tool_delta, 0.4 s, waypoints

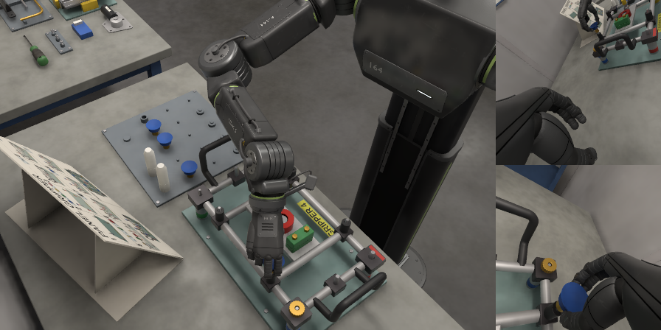R 54 785 437, 2 100 -1, -5 -1 -100, 27, tips 13 18 104, 20 58 105, 5 57 106, -8 34 50, -18 34 46. L 459 709 185, 0 100 0, 100 0 -9, 32, tips 12 -17 104, 20 -61 106, 5 -62 105, -8 -34 55, -18 -33 50. Base. Camera 943, 1 76 65, 100 -1 0

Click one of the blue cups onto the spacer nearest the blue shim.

R499501505500500466485t500504500i500497499m500498499r500499501l500500500 L500500500 B500500500
